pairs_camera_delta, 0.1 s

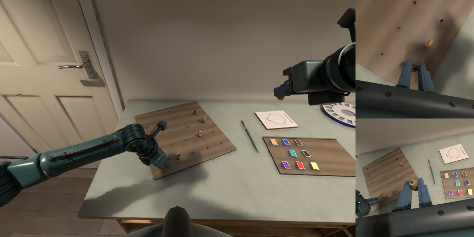R 248 -64 369, -4 6 100, 100 -4 5, 14. L -51 155 595, 31 49 81, 67 49 -56, 14. Base. Head 0 41. Camera 542, 0 -75 -66

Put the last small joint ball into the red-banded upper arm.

R: position x=+0 y=+0 z=+0 grip=-14 | L: position x=+0 y=-18 z=-15 rotation rx=-0.1 ry=+0.0 rz=+0.0 grip=-14 | base forward=+0 left=+0 turn_left=+0.0
